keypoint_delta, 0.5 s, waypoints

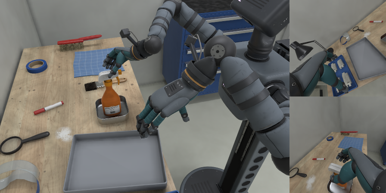R -149 515 766, -65 72 -24, -34 0 94, 57, tips 15 9 125, 21 82 125, 4 81 125, -12 83 122, -28 76 109. L 43 433 405, 0 100 0, 97 0 24, 96, tips 15 12 123, 21 -106 124, 4 -106 125, -13 -107 122, -28 -104 102. Camera 754, -1 65 76, 100 1 0

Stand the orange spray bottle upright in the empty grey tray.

R487525496486499537513499461t500521500i500480500m500480500r500480500l500485500 L500500500500500500500499501
